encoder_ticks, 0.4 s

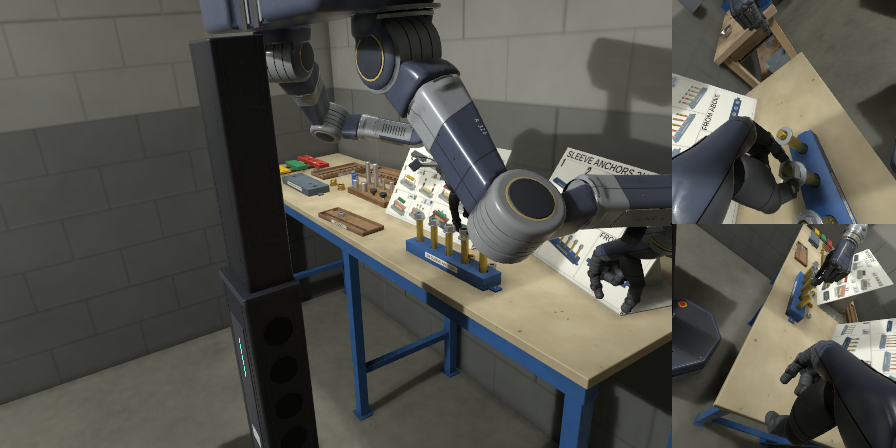R joints 84 50 -80 67 86 -90 -102, 376 -406 143, 0 -1 -100, 14 99 0, 23, tips 16 20 124, 15 73 125, 7 43 74, -10 41 66, -21 39 60. L joints 37 52 -97 81 78 -50 -45, 434 19 127, 0 1 -100, -10 99 1, 9, tips 15 -30 124, 16 -64 125, 6 -44 65, -10 -41 58, -21 -40 52. Torso joints 808. Base. Camera -358 -833 595, 42 83 -35, 87 -48 -8
3007,2622,1140,2816,3026,1020,885,23,16,20,124,15,73,125,7,43,74,-10,41,66,-21,39,60,2472,2634,940,2968,2933,1479,1530,9,15,-30,124,16,-64,125,6,-44,65,-10,-41,58,-21,-40,52,808,0,0,2048

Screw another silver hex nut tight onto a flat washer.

3008,2622,1140,2816,3026,1019,885,23,16,20,124,15,73,125,7,43,74,-10,41,66,-21,39,60,2279,2693,1037,2733,3161,1219,998,0,16,-40,121,17,-54,122,6,-45,62,-11,-42,56,-21,-42,51,808,0,0,2048
